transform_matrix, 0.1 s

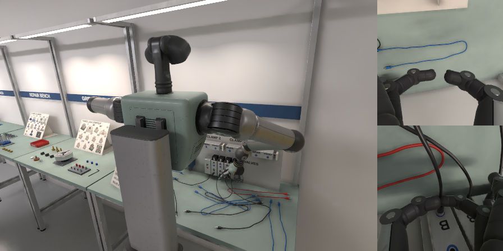R 515 -134 51, 21 28 -94, -12 96 26, 0, tips 0 -7 128, 23 77 145, 0 5 130, -23 78 145. L 455 500 204, 7 -3 -100, 34 94 0, 11, tips 0 15 129, 23 -101 130, 0 -14 131, -23 -101 130. Base. Camera -594 -458 793, 83 47 -31, 48 -88 -5
right matrix: -0.971 -0.120 0.208 0.515 -0.059 0.959 0.276 -0.134 -0.232 0.255 -0.939 0.051; gripper: 0.000; thumb: 0.000 -0.007 0.128; index: 0.023 0.077 0.145; middle: 0.000 0.005 0.130; ring: -0.023 0.078 0.145
left matrix: -0.938 0.340 0.067 0.455 0.339 0.940 -0.025 0.500 -0.071 -0.001 -0.997 0.204; gripper: 0.011; thumb: 0.000 0.015 0.129; index: 0.023 -0.101 0.130; middle: 0.000 -0.014 0.131; ring: -0.023 -0.101 0.130
base: 0.000 0.000 0.000

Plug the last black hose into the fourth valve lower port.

right matrix: -0.968 -0.114 0.224 0.524 -0.049 0.960 0.277 -0.134 -0.247 0.257 -0.934 0.055; thumb: 0.000 0.004 0.121; index: 0.023 0.078 0.145; middle: 0.000 -0.014 0.116
left matrix: -0.938 0.340 0.064 0.457 0.339 0.940 -0.026 0.500 -0.069 -0.002 -0.998 0.203; thumb: 0.000 0.016 0.129; index: 0.023 -0.103 0.129; ring: -0.023 -0.103 0.129
